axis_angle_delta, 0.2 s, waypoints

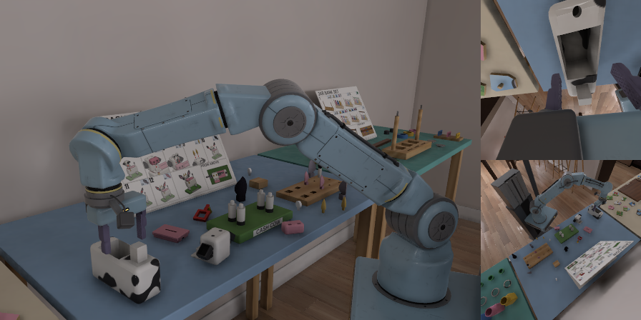R 629 315 99, 0 0 -100, -36 -93 0, 69. Base. Camera 191 893 461, 29 -92 -27, -95 -31 2

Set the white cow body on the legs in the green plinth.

position: -0.1 -0.1 -2.9
base: 0.0 0.0 0.0
